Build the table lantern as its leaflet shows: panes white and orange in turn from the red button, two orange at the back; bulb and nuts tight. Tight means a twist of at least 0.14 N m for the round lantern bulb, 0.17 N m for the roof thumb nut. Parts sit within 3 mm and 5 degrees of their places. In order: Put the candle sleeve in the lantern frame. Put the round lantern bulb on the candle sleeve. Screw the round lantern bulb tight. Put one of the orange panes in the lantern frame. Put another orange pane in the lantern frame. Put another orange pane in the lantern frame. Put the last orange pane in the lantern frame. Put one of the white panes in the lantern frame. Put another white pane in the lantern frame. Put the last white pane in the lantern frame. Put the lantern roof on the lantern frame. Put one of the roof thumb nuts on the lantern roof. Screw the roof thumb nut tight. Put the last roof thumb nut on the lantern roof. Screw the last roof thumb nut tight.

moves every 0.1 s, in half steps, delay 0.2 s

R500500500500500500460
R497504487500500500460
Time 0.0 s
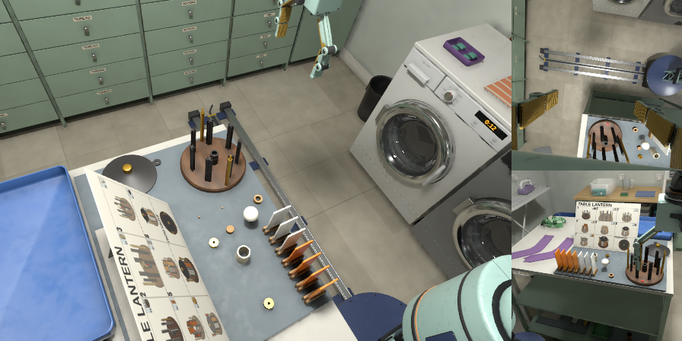C555 R556645454500600500549500413176e616502370

R494510469500500500460
R486514439
R480518411500500500460
R474522387500500500460
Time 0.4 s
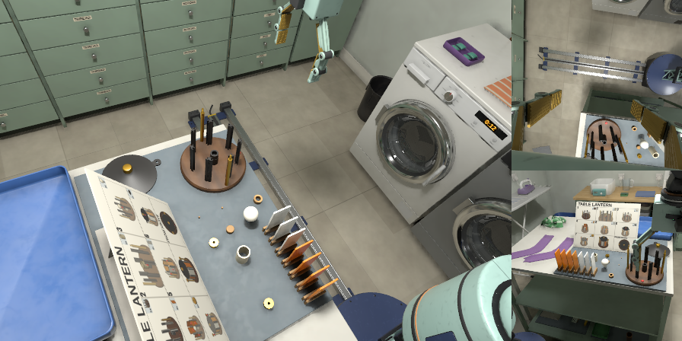C555 R555646449500600500549500413158e616501369

R470526379498500499460
R467526377498500499460
R466530381497500500460
R469530381497500500463
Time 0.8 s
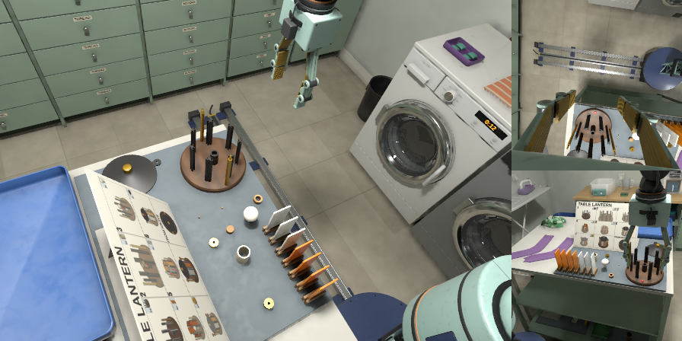C555 R549652425500600501548501413100e613495357

R472530381
R474526377
R474526377
R473528376
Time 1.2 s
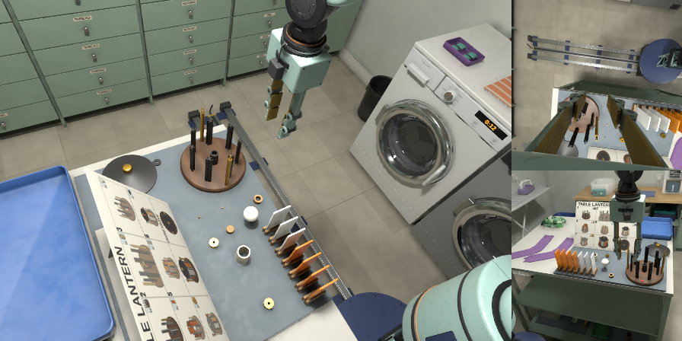C555 R542658398500600502548502413056e608491344

R470530374
R471528375
R474528380
R475528383
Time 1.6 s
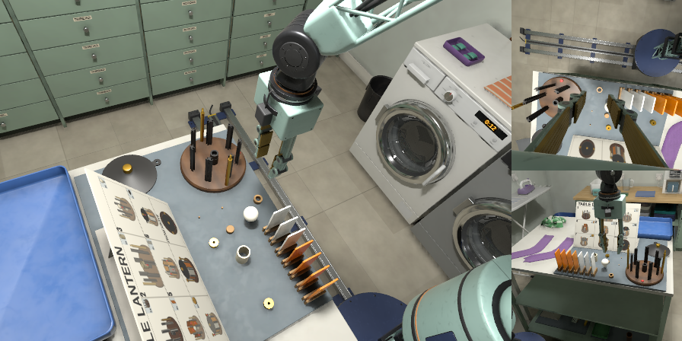C555 R536664370500600502548502412056e602489331

R469530381
R470542382
R478554391
R485562415
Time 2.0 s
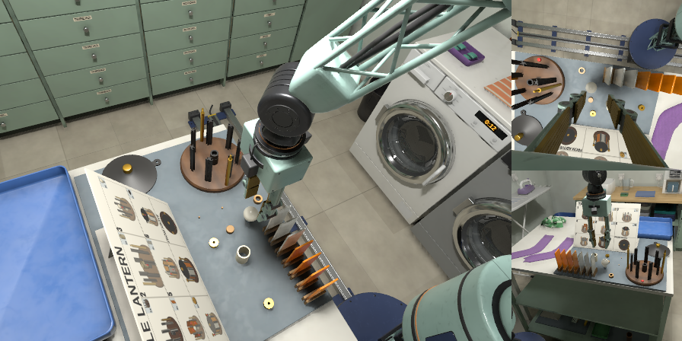C555 R530671344501600502548502412056e594490318

R485562446
R490552474
R496534492
R499514502
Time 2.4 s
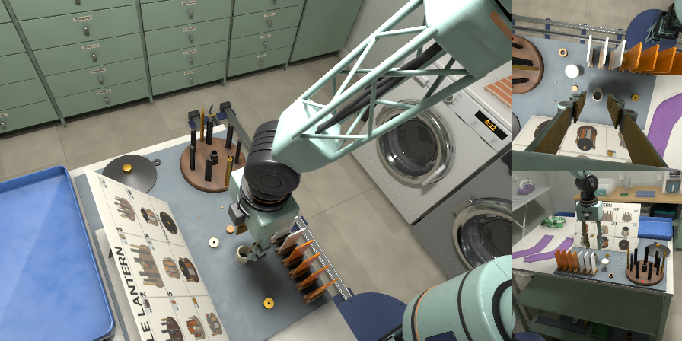C555 R527684328501600502549501413056e583496310

hold
hold
R500504500
R499516502
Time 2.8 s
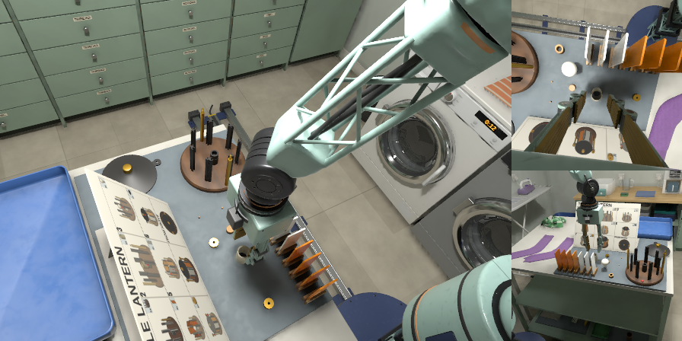C555 R526687328500600500548500413056e580498311

R497530503
R497542503
R499546502
R500536500
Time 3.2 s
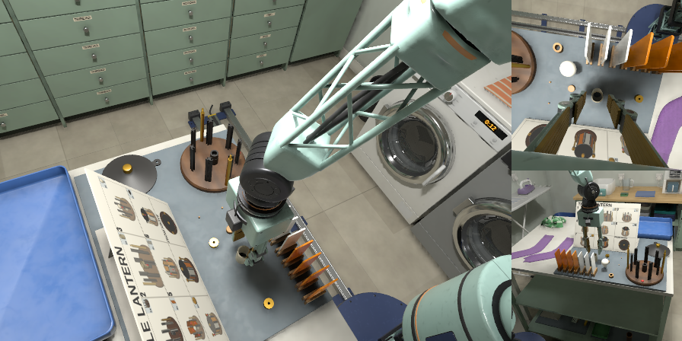C555 R526692328500600500548500413056e577501312

R501522498
hold
hold
R500500500
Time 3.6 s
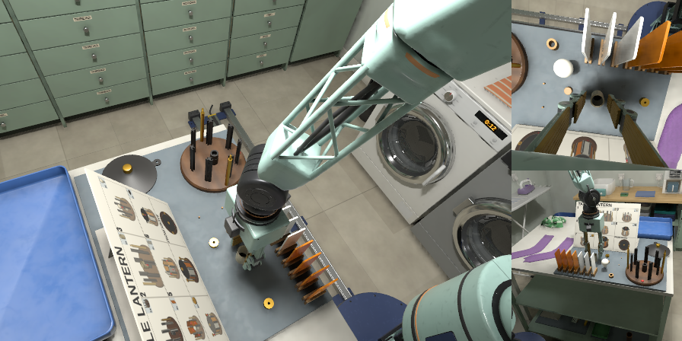C555 R526699328500600500548500413056e572506314

R500500500500500500474
hold
hold
hold
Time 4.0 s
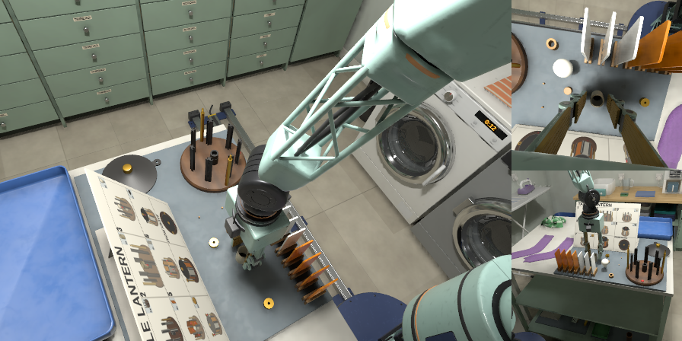C555 R526699328500600500548500413048e572506314

hold
hold
R500482500
R499460502
R495428509
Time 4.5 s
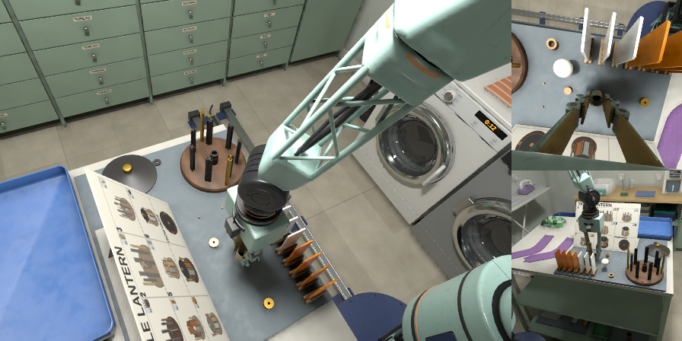C555 R526698328500600500548500413033e572506314

R492406519
R491396536
R487404554
R477418575
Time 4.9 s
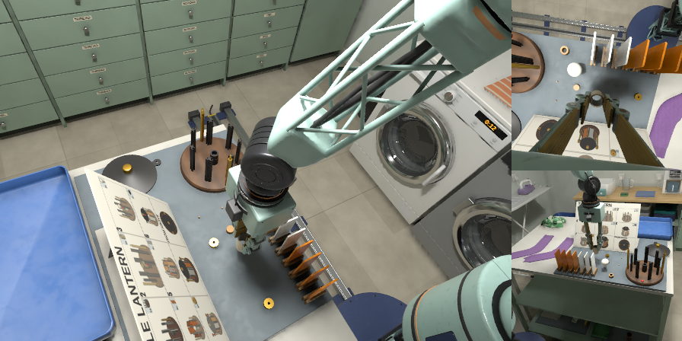C555 R525681331499600500549501413033e582497312

R470432592
R466446610
R464460618
R463468617
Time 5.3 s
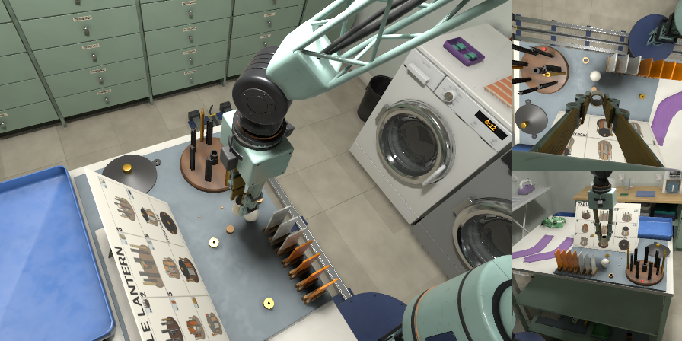C555 R520663348500600499549499413033e592491317

R463472614
R461480616
R460492617
R462520609
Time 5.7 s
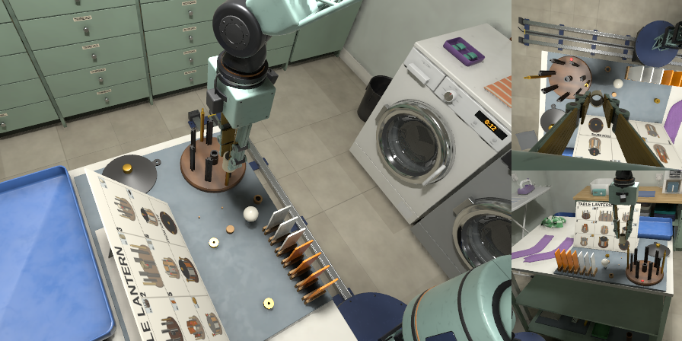C555 R512656373501600498549498413033e591495329

R467548597
R475580571
R484598541505500504500
R493592518
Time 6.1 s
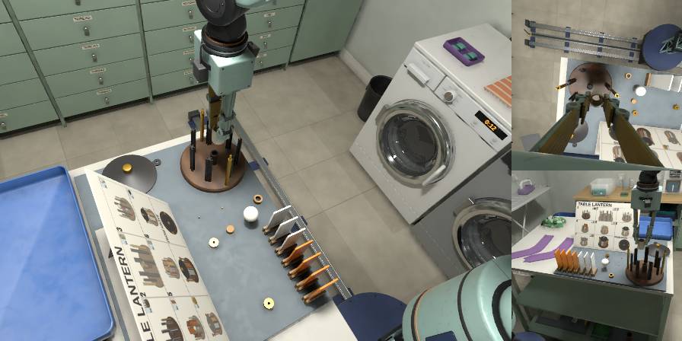C555 R504661395502600498549497413033e584506343

R501570506
R503544500
R501524498
R500510500
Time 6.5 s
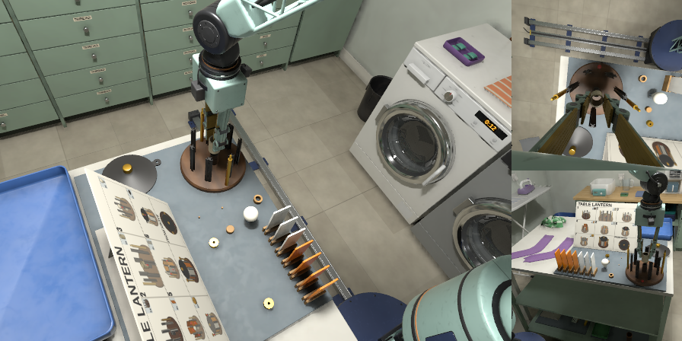C555 R503679399501600499549499413033e577517350

hold
hold
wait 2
R502502501
R500504503
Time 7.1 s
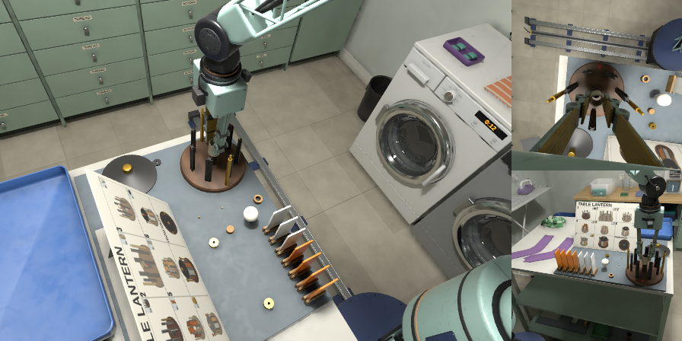C555 R503681399500600500549500413033e576518350

R502506504
R503506503
R502506501
R500508500
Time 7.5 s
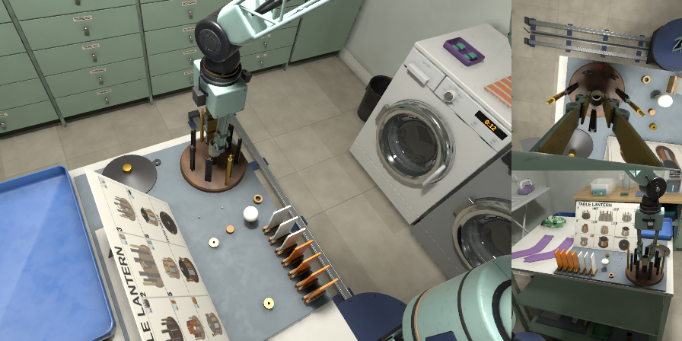C555 R503682399500600500549500413033e576518351

R502510501
R502510501
R500508500
R500506500
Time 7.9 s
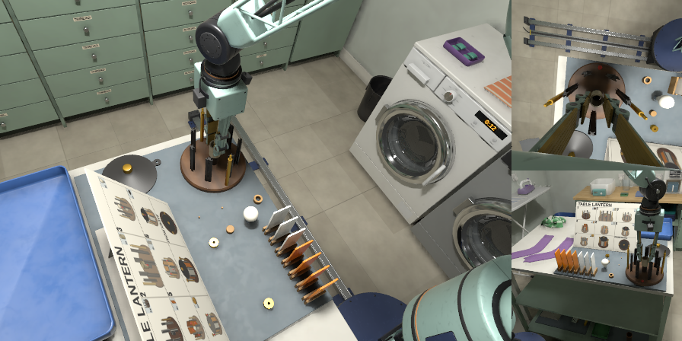C555 R503684400500600500549500413033e576519351

hold
hold
hold
R502512501
R502526501
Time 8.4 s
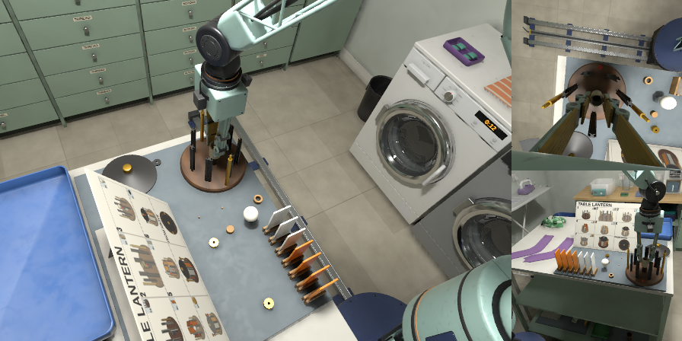C555 R503685400500600500549500413033e575520352

R500538503
R499540502
R500534503
R502520501
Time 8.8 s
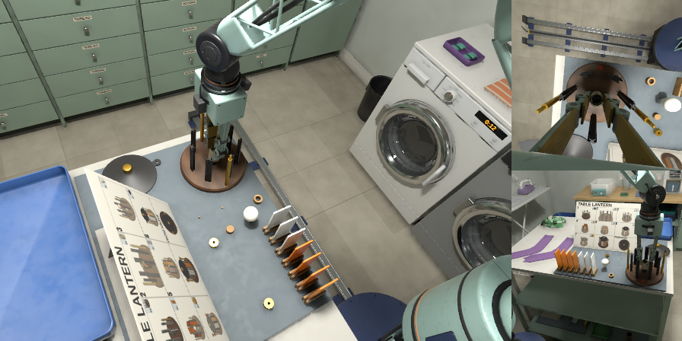C555 R503689400500600499549499413033e574522353

R502508501
hold
hold
R500500500
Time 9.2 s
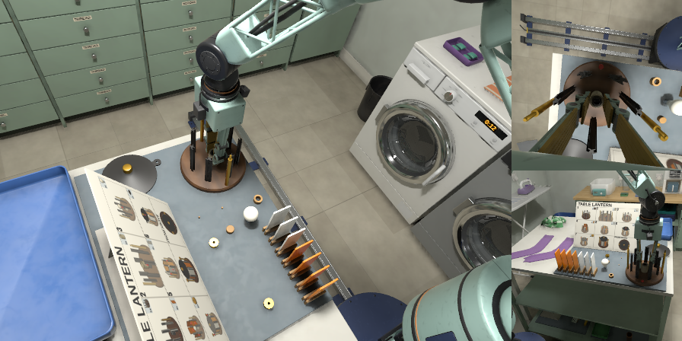C555 R503694400500600500549500413033e572525354

hold
hold
hold
R500500500
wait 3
R500500500500500500514
R500500500500500500513
hold
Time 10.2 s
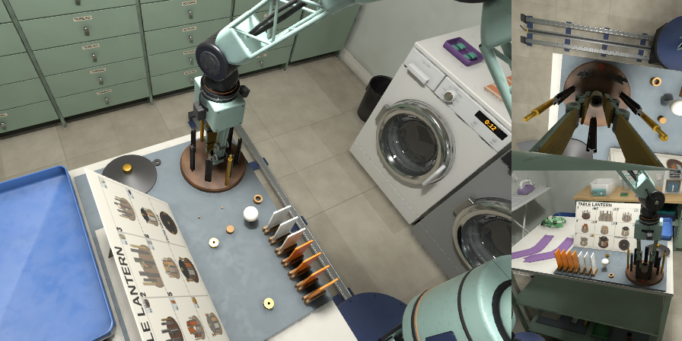C555 R503694400500600500549500413033e572525354

hold
R500496500
R500478500
R501452498
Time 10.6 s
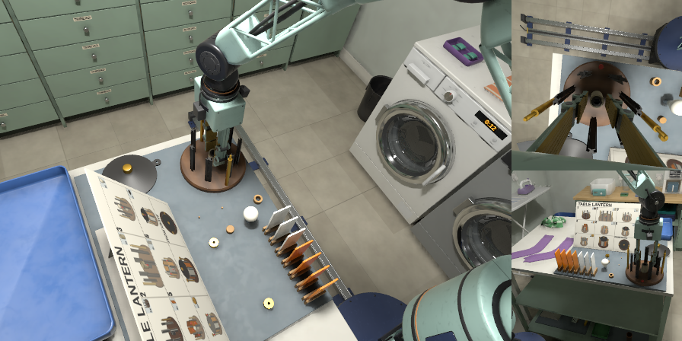C555 R503694400500600500549500413046e572525354

R503418497500498500500
R506396492500494500500
R519386477498480499500
R529392459498466499516
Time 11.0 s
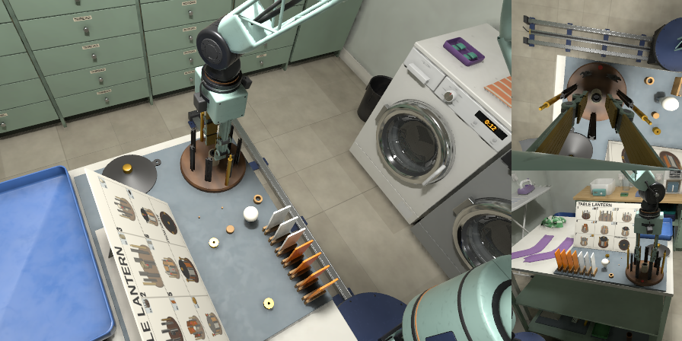C555 R503684400500600500549500413046e576519351

R533420444500450497500
R538454433500438497500
R537484430498432496500
R542500431498432496500
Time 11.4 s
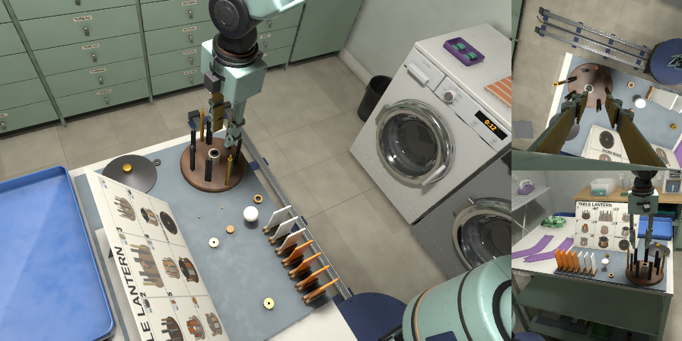C555 R509661391499600501569502428046e588503341

R543512429498432496500
R543518426497432497500
R543524426497432497500
R543536426497434497500
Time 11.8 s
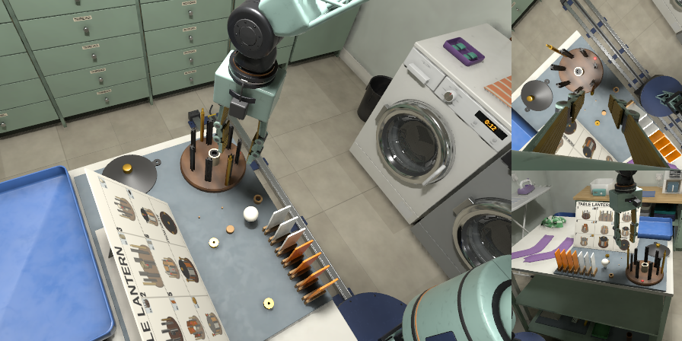C555 R518661376499600501596501472062e593495332

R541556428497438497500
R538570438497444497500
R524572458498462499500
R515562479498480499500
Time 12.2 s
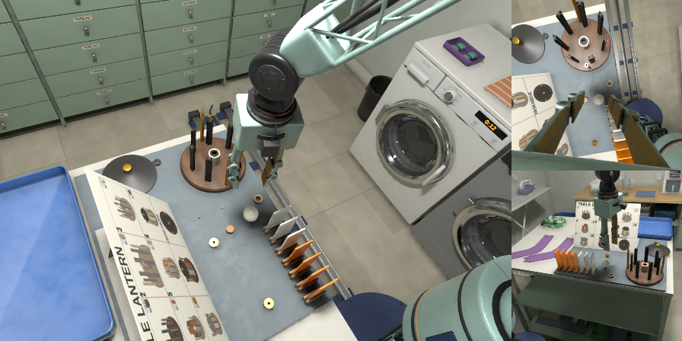C555 R527669360499600501597500522062e594492326

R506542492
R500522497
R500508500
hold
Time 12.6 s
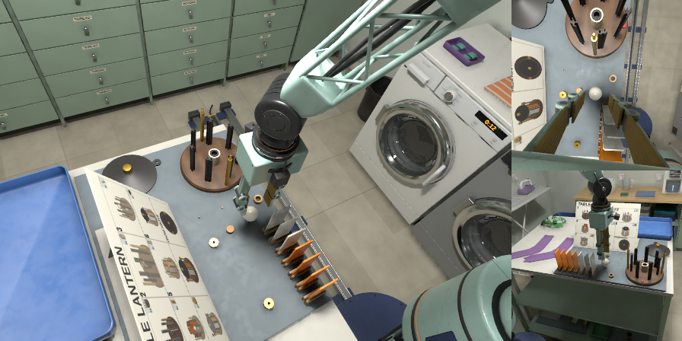C555 R531682354500600501591500541062e587497326

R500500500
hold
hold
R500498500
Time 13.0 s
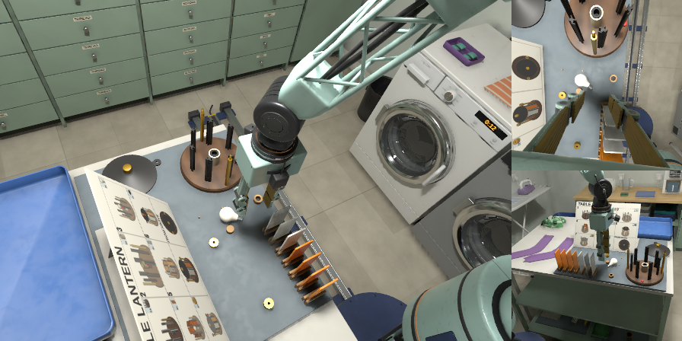C555 R531683353500600500591500541062e586498327

R497488500502508501500
R492478501504518501500
R487476500506530502500
R482482500509540502503
R480488502510546500500
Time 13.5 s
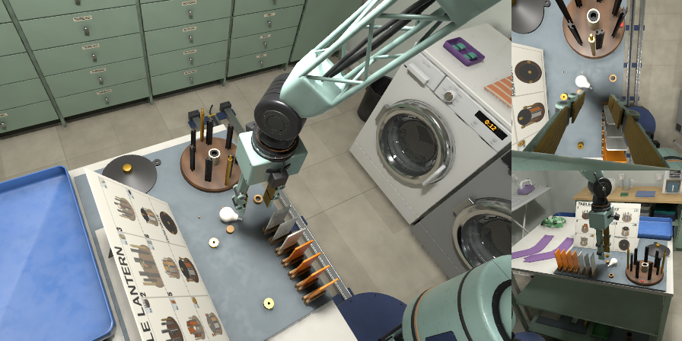C555 R530681354500600502594500534062e588496326

R480490502510548500500
R482494503511548499500
R482494503511548499495
R479496503513548497500
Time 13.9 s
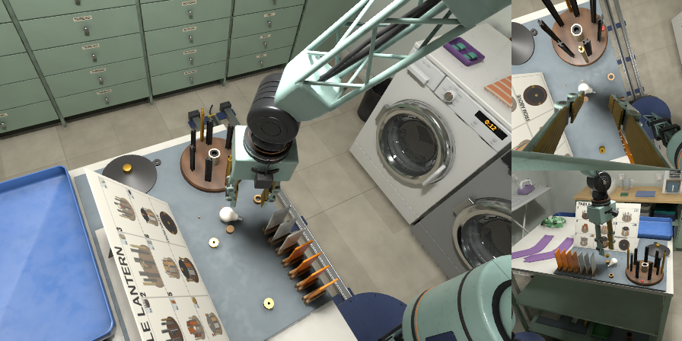C555 R526678354500600508600500501065e587495321

R482496503511548496500
R482500503511548496500
R483502504512548495500
R482502503511548493500
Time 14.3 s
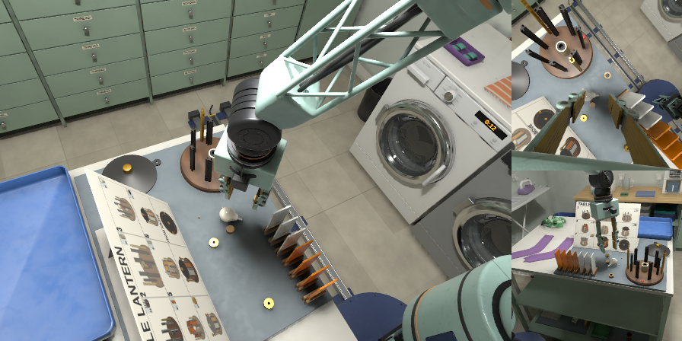C555 R522676355506599515593499464060e583498318

R482502503509548492500
R481502505509548492500
R482504503509546492500
R483506504506546492500
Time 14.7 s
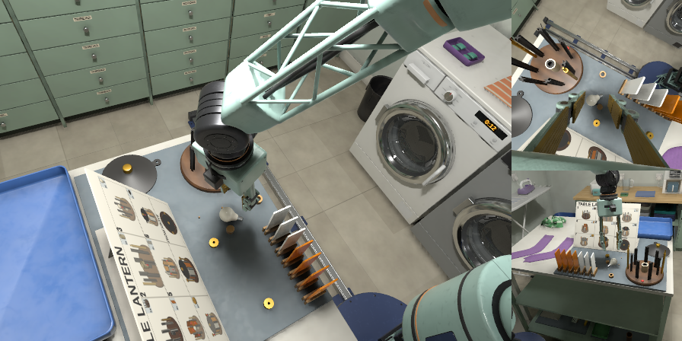C555 R518676356517597517573499432060e575503317

R482506503505548491500
R480508502503548490500
R482512500503548490500
R482516500503548490500
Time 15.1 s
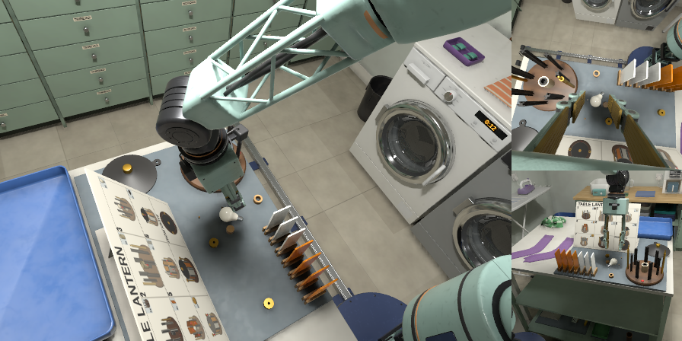C555 R514677357529595514544500410060e567512319

R483524499500546490500
R484536500500542490500
R486546504499536492500
R493554502498524496500
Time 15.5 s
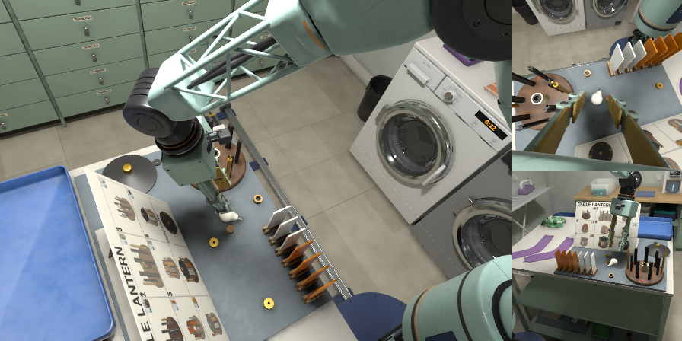C555 R510680356540592503508500400060e559523325

R502554501
R505536497499502502500
R505520497
hold
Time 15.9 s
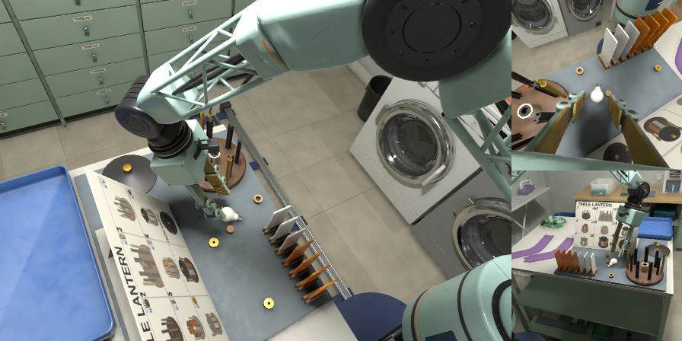C555 R508691357544590495489500401060e552535330

hold
hold
hold
hold
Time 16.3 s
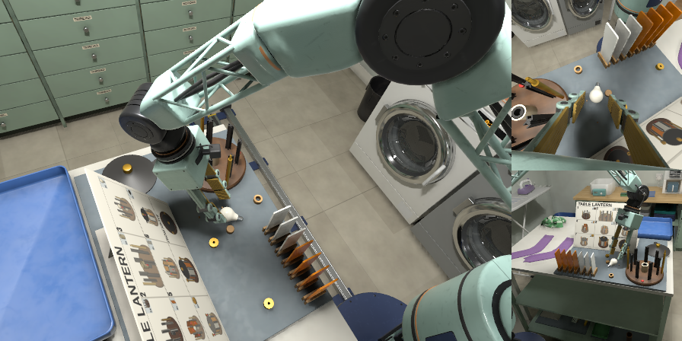C555 R509694356544590495489499401060e552536331

R507514501
R513530500500502500500
R514538499
R514534499
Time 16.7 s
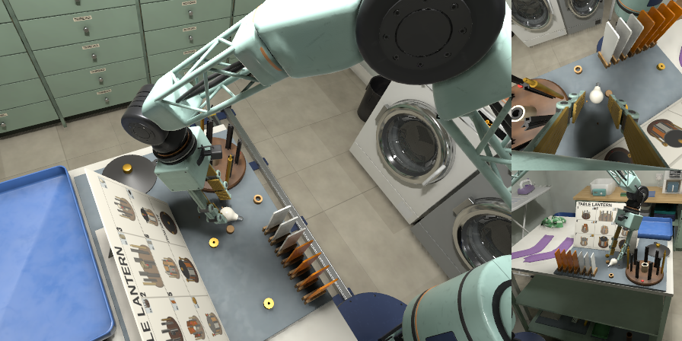C555 R510696356544590495489499401060e552536331

R511524499
R507514501
hold
hold
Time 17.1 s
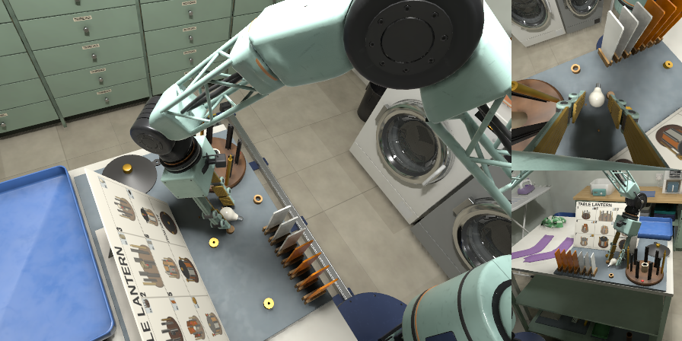C555 R513702356544590494488499401060e550539332

R500500500
R500502500500500500476
hold
hold
hold
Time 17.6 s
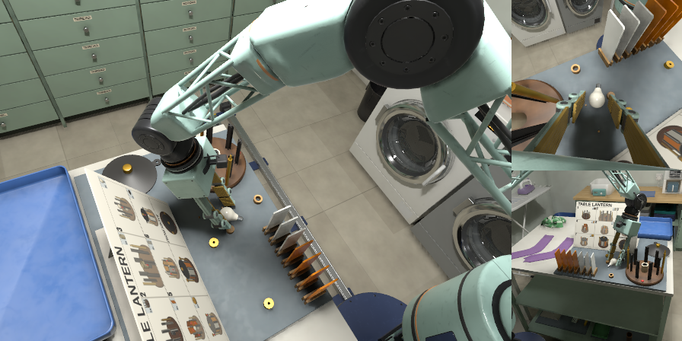C555 R513703356544590494488499401060e550539332

hold
hold
hold
R500500500500500500496
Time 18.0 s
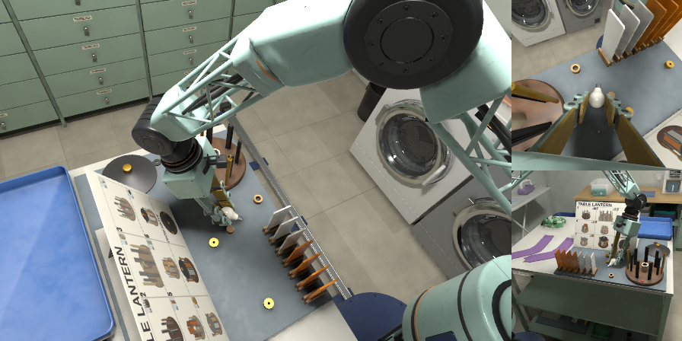C555 R513703356544590494488499401039e550539332

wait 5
R498482499
R498464499
R500456497500498503500
R501462498501494506500
R506474502501484514500
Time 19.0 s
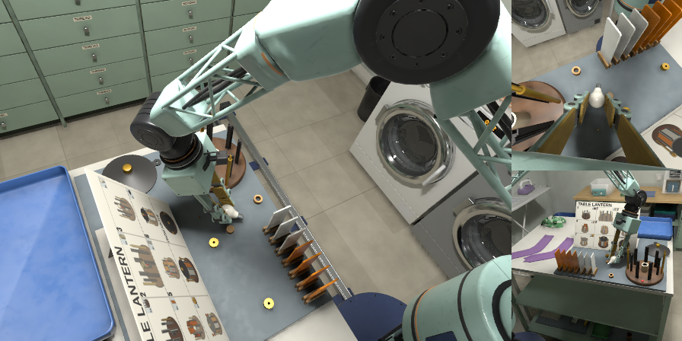C555 R513698356543590494489499401039e551537332

R509486505501476524500
R513494503500470531500
R512494505499468536500
R512496505496468536500
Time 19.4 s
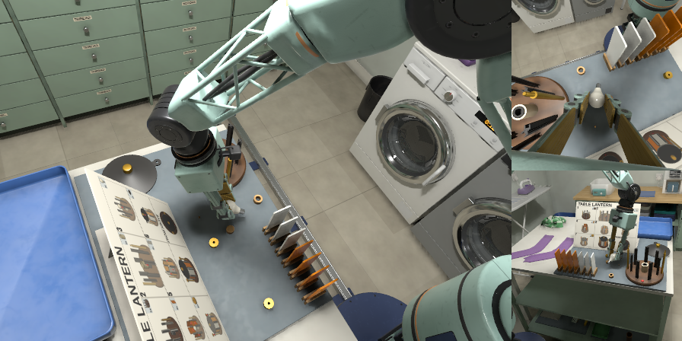C555 R514693357531595500503499400039e558526329

R513496503492468535500
R512498502490470531500
R510498503490476525500
R509500502489478522500
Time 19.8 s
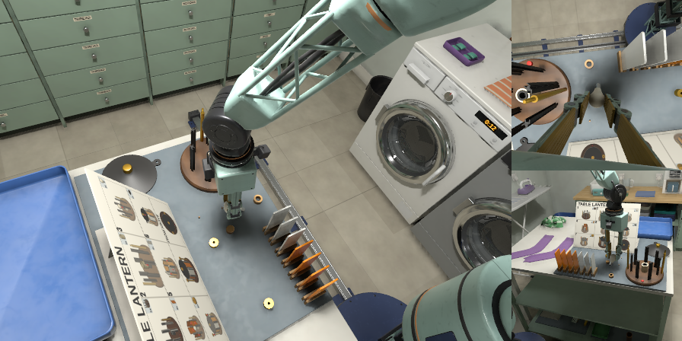C555 R517693357505600502528500404039e571511329

R509500502489480520500
R509498502490482518500
R507500504490484515500
R506500502490484515500
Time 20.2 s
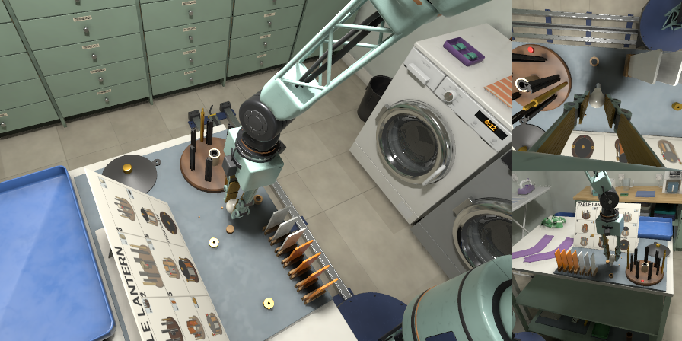C555 R519693357489599495543500410039e579506334

R506500502489484514500
R506500502489484514500
R503500503487484515500
R504500501487482515500
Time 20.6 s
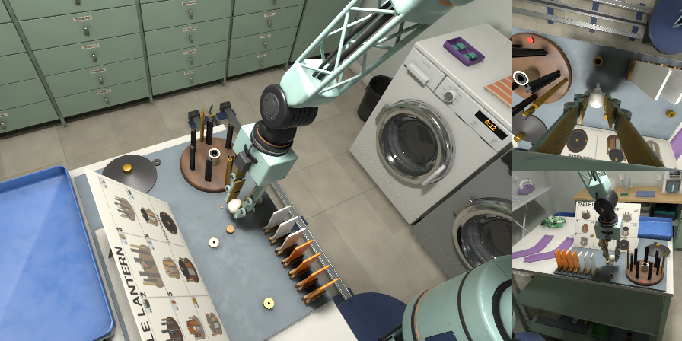C555 R521693358480597487554500416039e583505340

R507500501485478518500
R509502502479474522500
R509502502475472524500
R512502502471468525500
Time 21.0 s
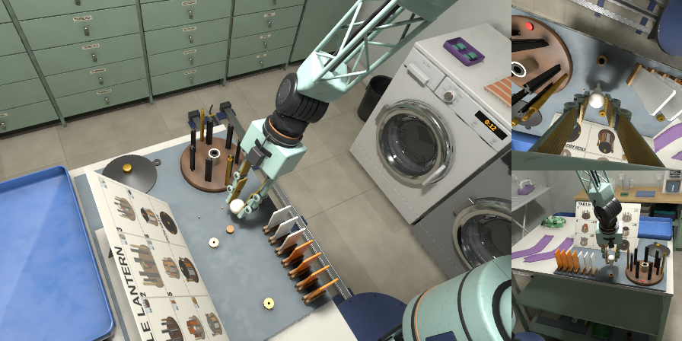C555 R522693358472593475567500426039e587507348

R513502500470466524500
R512502502467466522500
R510504500470472517500
R509506502476478514500
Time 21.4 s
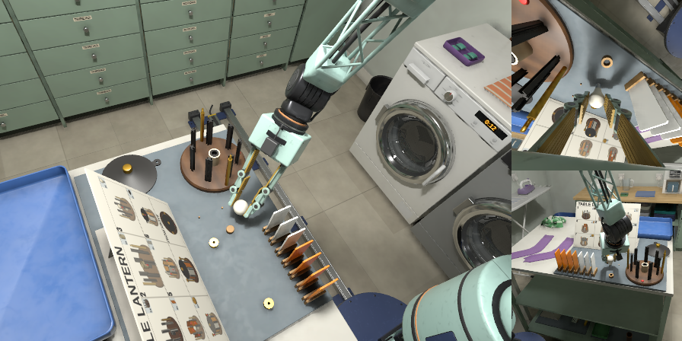C555 R525693358466580451583501444039e589516364

R506506502482484509500
R504508501489492504500
R503506500494496501500
hold
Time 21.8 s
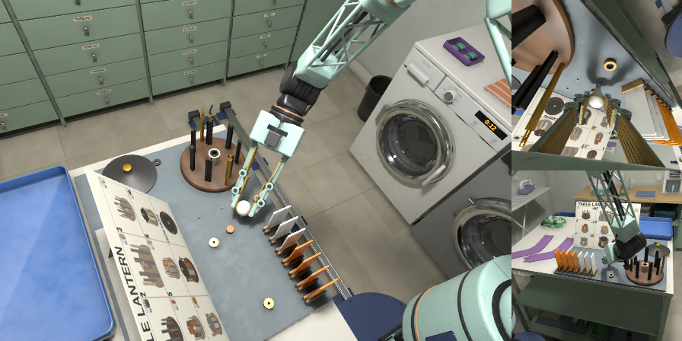C555 R526694359469569435590500457039e588528377

R500500500500500500500
hold
hold
hold
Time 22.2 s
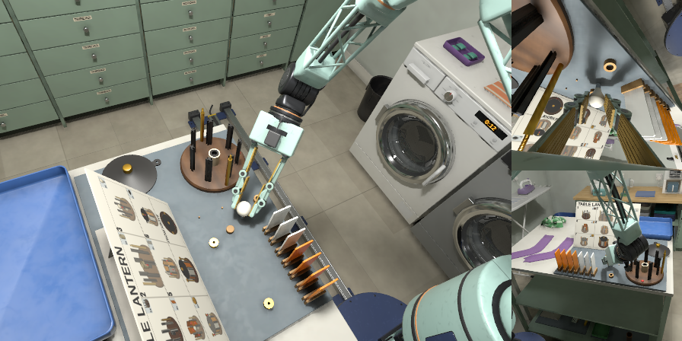C555 R527695359469568433591500458039e588530379

R500504500
R500506500
R500508500
R500506500
R500506500
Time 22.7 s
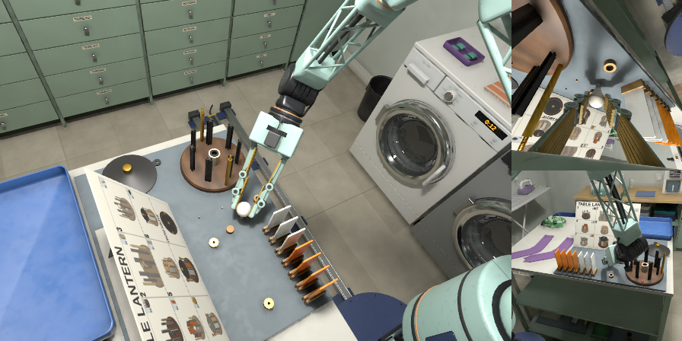C555 R527695359469568433591500458039e587531379

R502506501
R500500500
R500500500
hold
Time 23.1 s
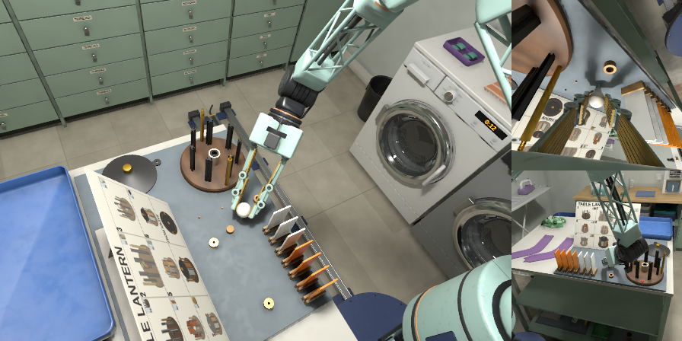C555 R527696359469568433591500458039e587532380

hold
hold
hold
R500500500500500500523
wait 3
